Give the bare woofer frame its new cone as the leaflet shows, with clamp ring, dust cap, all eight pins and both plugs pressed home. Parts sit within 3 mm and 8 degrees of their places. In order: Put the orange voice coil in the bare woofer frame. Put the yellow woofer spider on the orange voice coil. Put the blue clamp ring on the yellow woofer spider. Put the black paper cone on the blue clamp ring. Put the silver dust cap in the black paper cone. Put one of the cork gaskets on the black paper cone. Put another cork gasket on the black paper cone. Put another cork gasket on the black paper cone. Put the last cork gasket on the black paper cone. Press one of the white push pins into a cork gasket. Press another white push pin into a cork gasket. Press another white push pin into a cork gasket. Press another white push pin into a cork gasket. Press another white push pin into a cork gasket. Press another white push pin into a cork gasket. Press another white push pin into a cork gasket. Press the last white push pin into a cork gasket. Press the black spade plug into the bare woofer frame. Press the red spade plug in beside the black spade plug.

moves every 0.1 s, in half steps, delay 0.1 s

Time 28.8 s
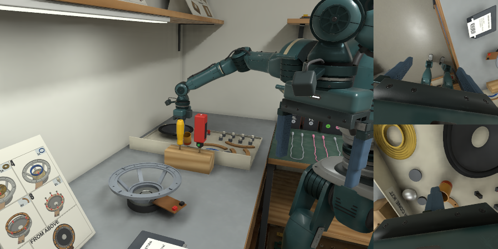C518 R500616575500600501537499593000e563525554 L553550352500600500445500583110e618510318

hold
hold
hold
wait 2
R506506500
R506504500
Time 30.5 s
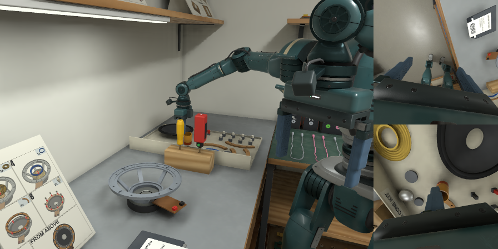C518 R501616578500600501537499593000e562526554 L553550352500600500445500583110e618510318

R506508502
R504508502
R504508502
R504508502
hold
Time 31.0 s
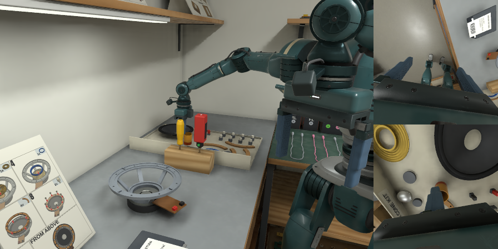C518 R501617580500600501537499593000e562526554 L553550352500600500445500583110e618510318

hold
hold
R504504496
R504500496
R502498498
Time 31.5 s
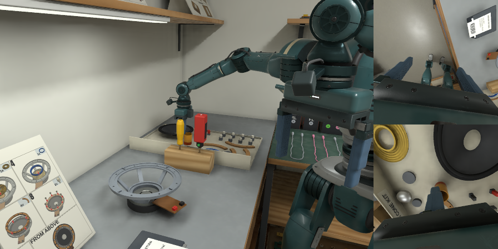C518 R501617580500600501537499593000e562526554 L553550352500600500445500583110e618510318

R502496500
R502492500
R502490500
R502488500e510504501
R502488500
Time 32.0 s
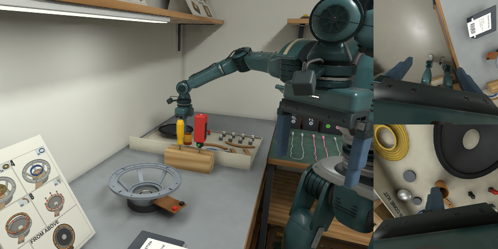C518 R502615580501600501537499593000e563526554 L553550352500600500445500583110e618510318

hold
R500498500
hold
hold
R506500500500500500540
R510498499500500500540
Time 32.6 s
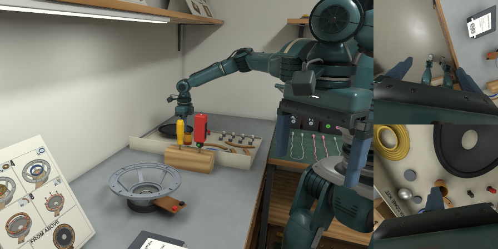C518 R502613580501600501537499593000e565526555 L553550352500600500445500583110e618510318

R514498501500500500540
R514498501500500500540
R514498501500500500540
R512498501500500500540
R510500503500500500540
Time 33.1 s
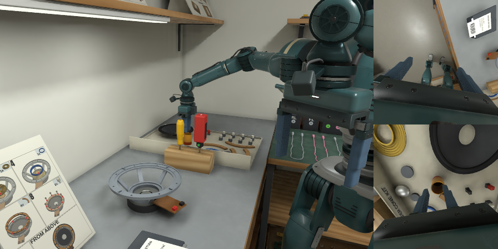C518 R506613580501600501537499593039e568525556 L553550352500600500445500583110e618510318

R508500504500500500536
hold
R502500500
hold
hold
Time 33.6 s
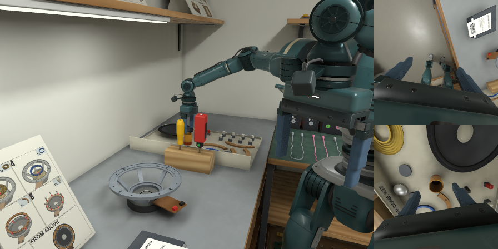C518 R507613580500600501537499593079e570525556 L553550352500600500445500583110e618510318

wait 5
R500504500
R500508500498500500500
R500510502
R500512502
R500512500
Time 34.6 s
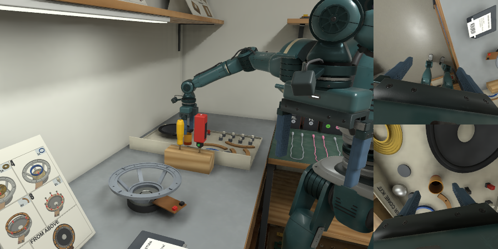C518 R507615581500600500537500593079e569525556 L553550352500600500445500583110e618510318

R500512500
R500512500
R500510500
R500510500
R500510500
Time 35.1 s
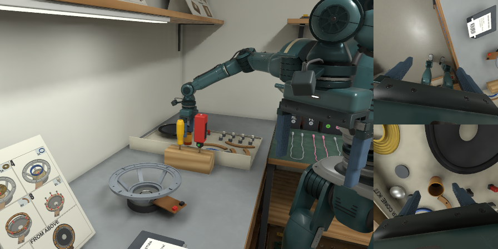C518 R507618581501600500537500593079e568526556 L553550352500600500445500583110e618510318

R498510500
R498510500
R500510500
R500510500
R500508500
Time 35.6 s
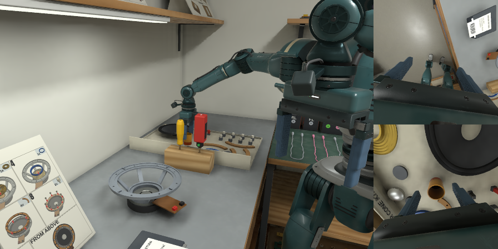C518 R507621581501600500537500593079e566527555 L553550352500600500445500583110e618510318

R500504500
hold
hold
R500500500498500500496
hold
R500500500500500500496
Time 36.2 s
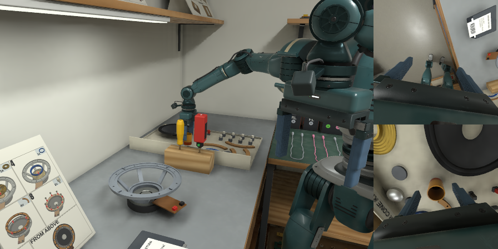C518 R507621581500600499537500593075e566527555 L553550352500600500445500583110e618510318

hold
R500500500500500500496
hold
R500500500500500500496
hold
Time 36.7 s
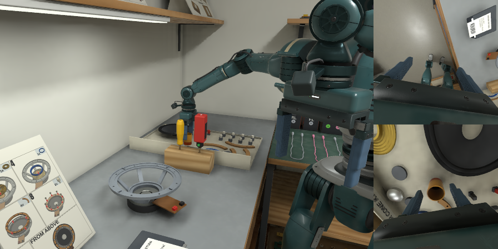C518 R507621581500600499537501593067e566527555 L553550352500600500445500583110e618510318

R500500500500500500496
hold
R500500500500500500496
hold
R500500500500500500496
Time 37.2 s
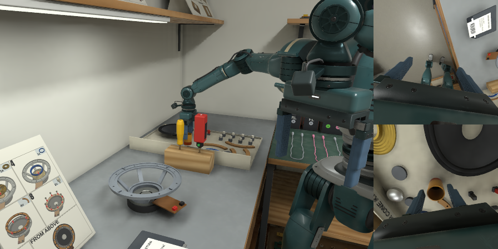C518 R507621581500600499537501593055e566527555 L553550352500600500445500583110e618510318

hold
R500500500500500500496
hold
R500500500500500500496
hold
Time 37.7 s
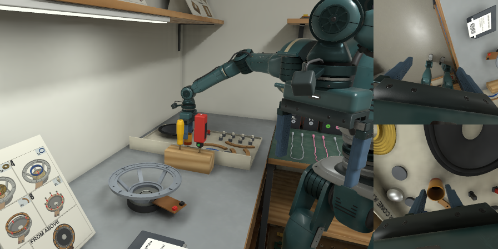C518 R507621581500600499537501593047e566527555 L553550352500600500445500583110e618510318

R500500500500500500496
hold
R500502500500500500496
hold
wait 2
R500490500
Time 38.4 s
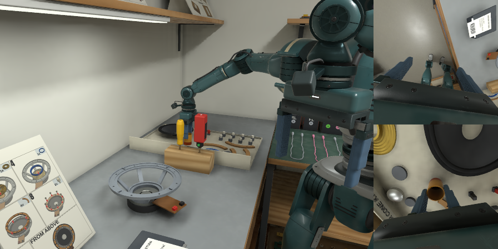C518 R507621581500600499537500593039e566527555 L553550352500600500445500583110e618510318

R502476500
R502458502
R502442502
R500426500
R500412496500498500500
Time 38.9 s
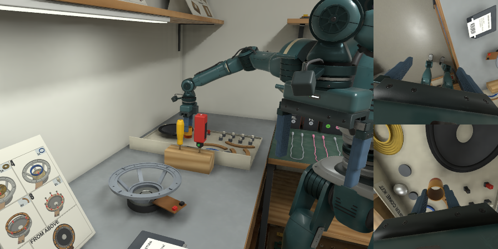C518 R507611581500600499537500593039e570525556 L553550352500600500445500583110e618510318

R499404490
R501402484e532480504
R503404476
R506406470
R510412457
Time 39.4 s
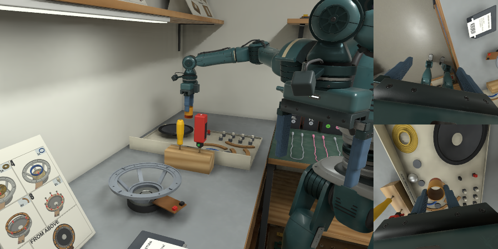C518 R507584576500600500537500593039e579518558 L553550352500600500445500583110e618510318

R511420445
R516432433
R522442423
R519454415
R515464409e510496499
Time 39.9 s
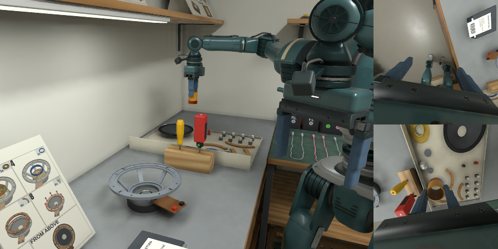C518 R512564559500600500537500593039e587512558 L553550352500600500445500583110e618510318

R509474405
R503482404
R491492402
R479498401
R473500403
